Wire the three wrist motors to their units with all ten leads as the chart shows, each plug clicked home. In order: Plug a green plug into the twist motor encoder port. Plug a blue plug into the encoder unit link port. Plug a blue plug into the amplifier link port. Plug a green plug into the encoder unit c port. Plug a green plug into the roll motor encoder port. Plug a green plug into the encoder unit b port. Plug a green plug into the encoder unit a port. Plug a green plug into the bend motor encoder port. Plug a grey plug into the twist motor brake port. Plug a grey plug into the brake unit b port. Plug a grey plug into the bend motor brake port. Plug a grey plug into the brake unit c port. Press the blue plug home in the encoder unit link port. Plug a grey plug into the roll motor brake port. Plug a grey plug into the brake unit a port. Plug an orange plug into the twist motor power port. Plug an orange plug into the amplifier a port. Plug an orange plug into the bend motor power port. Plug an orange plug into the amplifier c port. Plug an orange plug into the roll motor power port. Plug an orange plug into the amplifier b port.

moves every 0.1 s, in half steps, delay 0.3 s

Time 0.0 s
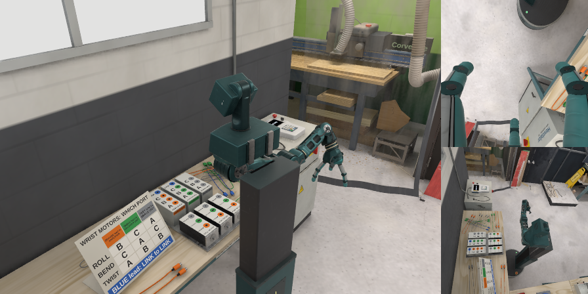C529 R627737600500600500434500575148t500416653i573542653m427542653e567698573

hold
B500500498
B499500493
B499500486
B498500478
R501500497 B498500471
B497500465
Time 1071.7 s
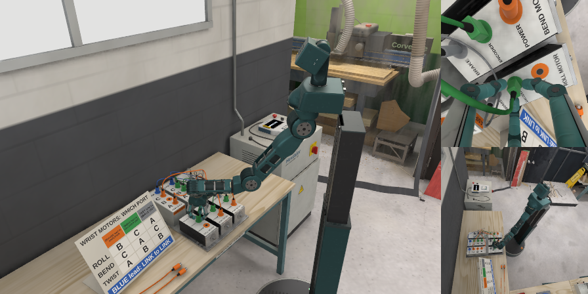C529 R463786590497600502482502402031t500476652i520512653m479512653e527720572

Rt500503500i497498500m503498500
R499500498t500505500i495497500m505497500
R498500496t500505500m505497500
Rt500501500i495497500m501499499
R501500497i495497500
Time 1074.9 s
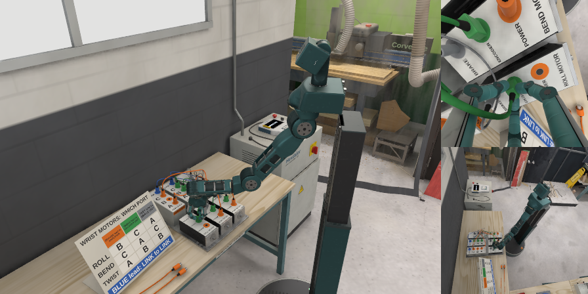C529 R463787589497600503482502402016t500481652i509505651m483510652e526720572

Rm521486487
Ri484490489m521486486
Ri484490489m521486486
Rm521486487
Rm521486487
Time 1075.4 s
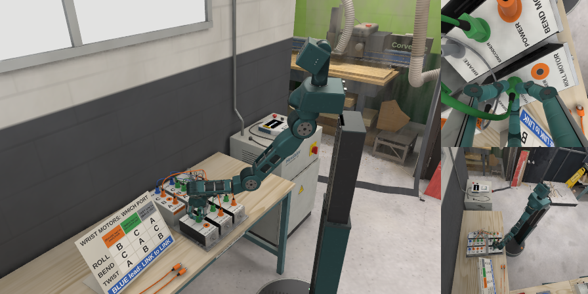C529 R463787589497600503482502402016t500481652i509505651m483510652e526719572

Rm521485487
Ri484490490m521485487
Ri484490490m521485487
R501510497i484490490m521485487
R505510496i484490490m521485487
R505512496i484490490m521485487
Ri484490490m521485487
R504512498t500519491i484490490m521485487
R506512498i484490490m521485487
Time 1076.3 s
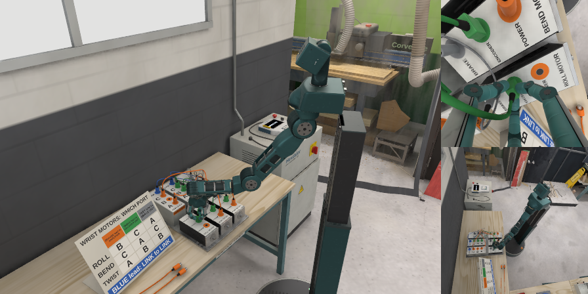C529 R463787589497600503482502402016t500481652i509505651m483510652e527720572

R506514498i484490490m521485487
Ri484490490m521485487
R504516498i485490490m521485486
Ri485490490m521484486
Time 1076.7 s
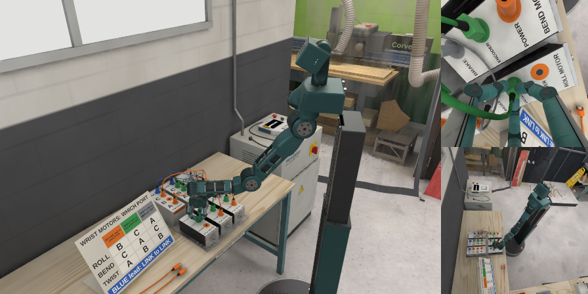C529 R463787589496600503482502402016t500481652i509505651m483510652e527720572

Ri485490490m521484486
R498502501500500500500i485490490m521484486
Ri485490490m521484486
Ri485490490m521484486
Ri485490490m520484486
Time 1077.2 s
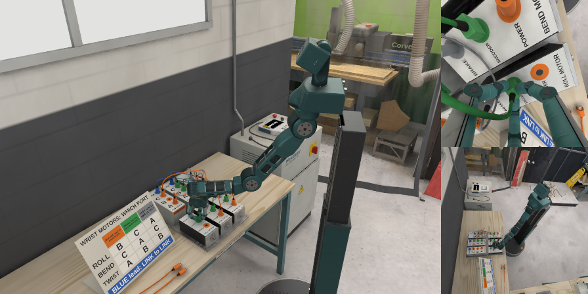C529 R463788589496600503482502402016t500481652i509505651m483510651e527720572

Ri485490490m520484486
Rt500519490i485490490m521484486
R497502499i485490490m521484486
R497500499i485490490m520484486
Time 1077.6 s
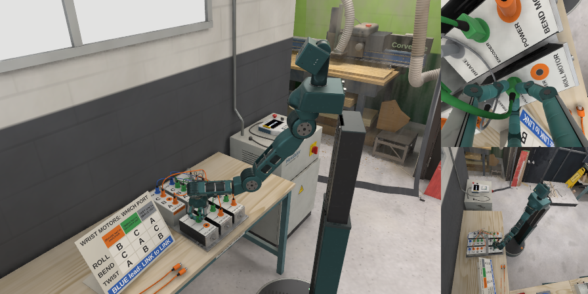C529 R463787589496600504482503402016t500481652i509505651m483510652e527720572

R497498499i485490490m520484486
R497496499i485490490m520484486
Ri485490490m520484486
R497494499i485490490m520484486
Ri485490490m520484486
R498492501i485490490m520484486
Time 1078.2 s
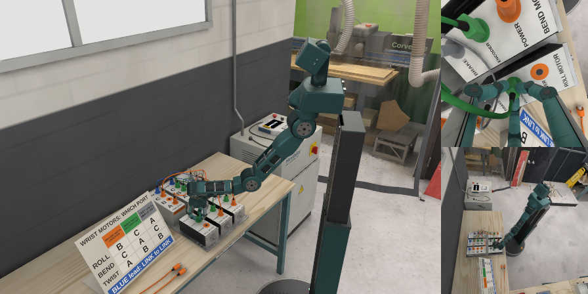C529 R463787589497600503482503402016t500481652i509505651m483510652e527720572

Ri485490490m520483486
Ri485490490m520483486
Ri485490490m520483486
Ri485490490m520483486
R499492498i485490490m520483486
Ri485490491m520483486
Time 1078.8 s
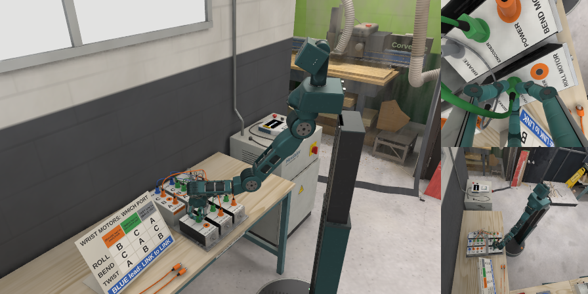C529 R463787589497600503482502402016t500481652i509505651m483510652e527720572

Ri485490490m520483485
Ri485490490m520483485
Ri485490490m520483486
Ri485490490m520483486
R498496501i485490490m520483485
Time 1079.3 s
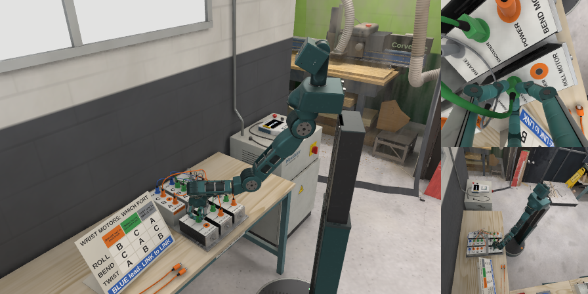C529 R463787589497600503482502402016t500481652i509505651m483510652e527720572

R498498501i486490490m520483485
R500500500i486490490m520483485
R500502500i486490490m520483485
R500504500i486490491m520483486
R500506500t499519490i486490491m520483486
